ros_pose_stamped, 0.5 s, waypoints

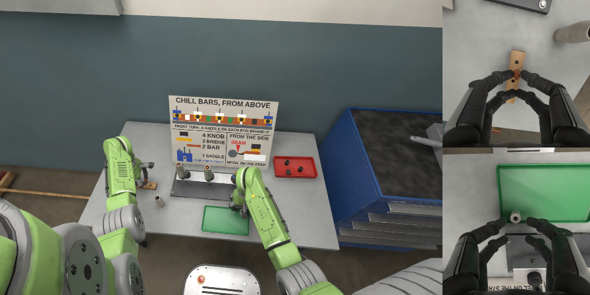R 404 -58 813, 0 0 -100, -1 100 0, 32, tips 18 -24 146, 18 24 146, -18 24 147, -18 -24 146. L 474 399 831, 0 0 -100, -99 -16 0, 9, tips 19 13 146, 18 -12 146, -18 -6 143, -18 6 143. Base. Head 5 55. Camera 105 8 1663, 57 5 -82, 9 -100 0
right_pose: {position: {x: 0.4040, y: -0.0578, z: 0.8128}, orientation: {x: 0.004, y: -1.000, z: -0.001, w: 0.000}}
right_gripper: {position: 0.0316}
right_thumb: {thumb_x: 0.0183, thumb_y: -0.0236, thumb_z: 0.1461}
right_index: {index_x: 0.0184, index_y: 0.0241, index_z: 0.1465}
right_middle: {middle_x: -0.0184, middle_y: 0.0237, middle_z: 0.1465}
right_ring: {ring_x: -0.0184, ring_y: -0.0239, ring_z: 0.1464}
left_pose: {position: {x: 0.4740, y: 0.3985, z: 0.8311}, orientation: {x: -0.762, y: 0.648, z: -0.001, w: 0.000}}
left_gripper: {position: 0.0088}
left_thumb: {thumb_x: 0.0188, thumb_y: 0.0131, thumb_z: 0.1457}
left_index: {index_x: 0.0184, index_y: -0.0118, index_z: 0.1460}
left_middle: {middle_x: -0.0184, middle_y: -0.0063, middle_z: 0.1433}
left_ring: {ring_x: -0.0184, ring_y: 0.0061, ring_z: 0.1433}
base: {forward: 0.0000, left: 0.0000, turn_left: 0.000}
head: {pan: 0.086, tilt: 0.959}

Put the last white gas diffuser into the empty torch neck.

right_pose: {position: {x: 0.4053, y: -0.0577, z: 0.7998}, orientation: {x: 0.004, y: -1.000, z: -0.001, w: 0.000}}
right_gripper: {position: 0.0245}
right_thumb: {thumb_x: 0.0183, thumb_y: -0.0196, thumb_z: 0.1451}
right_index: {index_x: 0.0184, index_y: 0.0171, index_z: 0.1445}
right_middle: {middle_x: -0.0184, middle_y: 0.0162, middle_z: 0.1445}
right_ring: {ring_x: -0.0184, ring_y: -0.0174, ring_z: 0.1444}
left_pose: {position: {x: 0.4740, y: 0.3983, z: 0.8312}, orientation: {x: -0.761, y: 0.649, z: 0.000, w: 0.001}}
left_gripper: {position: 0.0000}
left_thumb: {thumb_x: 0.0188, thumb_y: 0.0048, thumb_z: 0.1422}
left_index: {index_x: 0.0164, index_y: 0.0001, index_z: 0.1410}
left_middle: {middle_x: -0.0184, middle_y: -0.0015, middle_z: 0.1410}
left_ring: {ring_x: -0.0184, ring_y: 0.0013, ring_z: 0.1410}
base: {forward: 0.0001, left: 0.0000, turn_left: 0.000}
head: {pan: 0.087, tilt: 0.959}
